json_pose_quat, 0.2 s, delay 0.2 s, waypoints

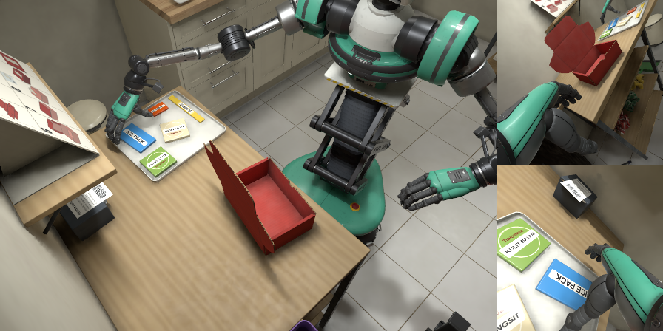R 642 -543 876, -1 1 -100, 100 -3 -1, 96, tips 15 -29 112, 21 123 114, 4 123 115, -13 123 111, -29 119 91. L 433 333 988, 17 -19 -97, -62 75 -25, 83, tips 15 2 124, 21 -96 126, 4 -95 126, -12 -96 121, -28 -97 106. Base. Camera 1070 293 1785, -47 -38 -80, -60 80 -3
{"right": {"position": [0.642, -0.543, 0.876], "rotation": [0.007, -0.719, -0.695, 0.002], "gripper": 0.096, "thumb": [0.015, -0.029, 0.112], "index": [0.021, 0.123, 0.114], "middle": [0.004, 0.123, 0.115], "ring": [-0.013, 0.123, 0.111], "little": [-0.029, 0.119, 0.091]}, "left": {"position": [0.433, 0.333, 0.988], "rotation": [0.048, -0.336, 0.933, -0.117], "gripper": 0.083, "thumb": [0.015, 0.002, 0.124], "index": [0.021, -0.096, 0.126], "middle": [0.004, -0.095, 0.126], "ring": [-0.012, -0.096, 0.121], "little": [-0.028, -0.097, 0.106]}, "base": [0.000, 0.000, 0.000]}

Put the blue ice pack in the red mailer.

{"right": {"position": [0.640, -0.543, 0.864], "rotation": [0.006, -0.721, -0.692, 0.002], "thumb": [0.015, -0.022, 0.117], "index": [0.021, 0.108, 0.123], "middle": [0.004, 0.111, 0.123], "ring": [-0.013, 0.110, 0.119], "little": [-0.028, 0.108, 0.100]}, "left": {"position": [0.432, 0.333, 0.987], "rotation": [0.046, -0.331, 0.935, -0.117], "thumb": [0.015, 0.003, 0.124]}}
